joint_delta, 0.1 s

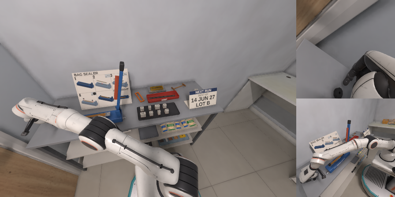R joints -59 60 38 -24 48 -26, 548 741 836, 32 -10 -94, 31 95 0, 20, tips 22 37 176, 22 96 178, 9 62 105, -14 57 93, -30 56 84. Torso joints 378. Base. Camera 22 143 1449, 71 -15 -69, -20 -98 0

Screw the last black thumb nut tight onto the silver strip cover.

R500500516502482509492t500503499i500496499m500500498r500500498l500500498 B500500500
